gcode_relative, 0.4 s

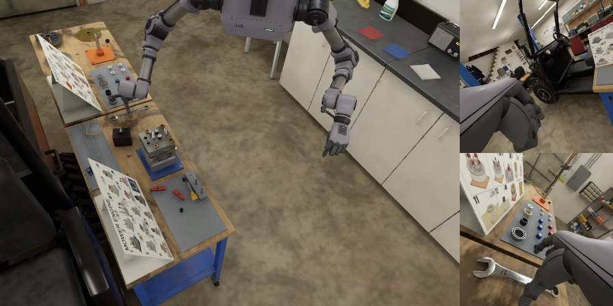R 98 -600 54, 0 0 -100, -91 -41 0, 56, tips 15 -2 124, 25 94 126, 5 44 74, -11 40 66, -27 38 59. L 435 359 270, 32 -14 -94, -94 9 -34, 0, tips 21 -44 80, 20 -47 125, 5 -44 74, -11 -40 66, -27 -37 60. Base. Camera 1279 -36 1256, -62 0 -78, -11 99 9

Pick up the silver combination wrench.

T1 G91 G1 X0.9 Y0.8 Z-21.6 A0.0 B0.0 C0.0 S40.4
T1 M100 (thumb) 0.4 4.4 -4.8
T1 M100 (index) -0.2 -14.1 -15.3
